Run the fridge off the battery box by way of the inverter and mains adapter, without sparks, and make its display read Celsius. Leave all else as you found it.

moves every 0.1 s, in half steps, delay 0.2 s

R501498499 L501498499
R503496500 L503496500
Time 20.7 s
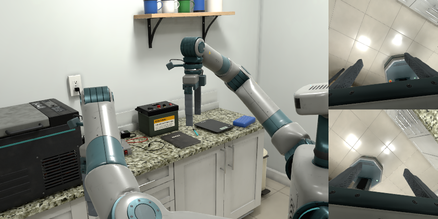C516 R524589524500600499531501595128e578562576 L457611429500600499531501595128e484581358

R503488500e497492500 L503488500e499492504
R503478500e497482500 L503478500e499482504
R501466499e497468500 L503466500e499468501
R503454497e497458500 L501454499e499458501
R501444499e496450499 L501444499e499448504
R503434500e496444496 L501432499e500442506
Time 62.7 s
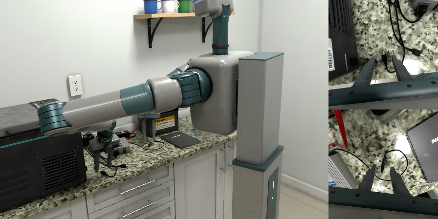C516 R472663661498599483599500488042e547566703 L421663577480594527581501559052e411570482

hold
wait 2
R499516499499502501486e493508496 L506516503500496500486
R497532497 L509530505500492500500
R499542499 L509542505
R501540499 L507540504
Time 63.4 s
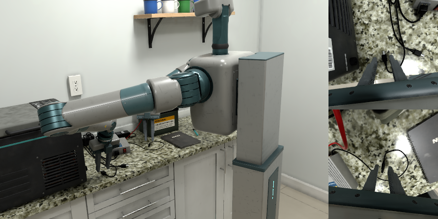C516 R472664661498598483599500488028e547566703 L421664577479594527580501560038e411570482

R503526500 L506528500
hold
hold
hold
R501500499
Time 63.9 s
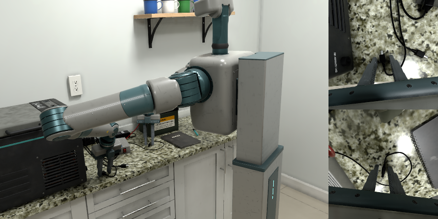C516 R472670661497598483599501487028e545569702 L422670578479594526579501562038e411575485

R501500499499500501472 L503502500500500500462
hold
hold
hold
hold
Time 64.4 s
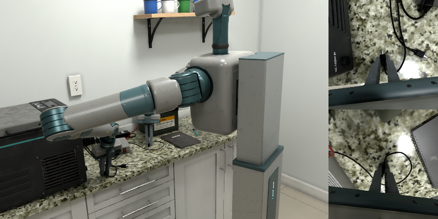C516 R472670661497598482599501487009e546570702 L422670578478594527579501562017e412575485

hold
R518460492506500500500 L507472490500490500500
R539424485513498498500 L512444478500478500500
R571406476523494499500 L520436467500466500500
R597414470530492498500e517426511 L528450458500458500500
R614426467534490496500e511432505 L531472452499454501500
R618432468538490494500e501438501 L531484452499452501500
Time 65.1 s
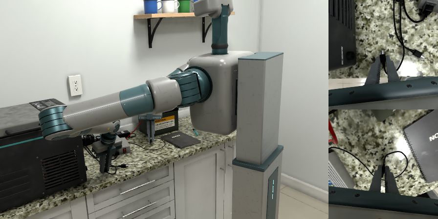C516 R477662659497599488599502488009e548563704 L423664575476594525573500569017e412573483

R612432476541490494500e487442493 L525488455500452500500
R604432488545492496500e471440487 L521490460500452500500
R582430509547492497500 L517488467500452500500
R563432526549494497500 L515490475499452499500
R543438548549496497500 L509492484497452500500
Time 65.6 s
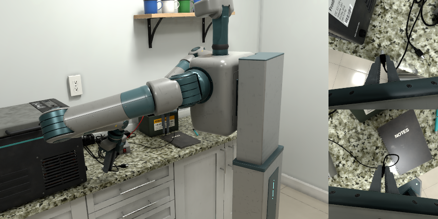C516 R499648653499599514600502496009e550550704 L428660566469594516546500589017e412575482

R526440563551496498500 L503492491497452500500
R514444576551498498500 L497492500499452501500
R504444583551498498500 L492492506499452501500e492506547
R495446591551498498500 L489492515500452500500
R488448598552500500500 L482494522500452500500
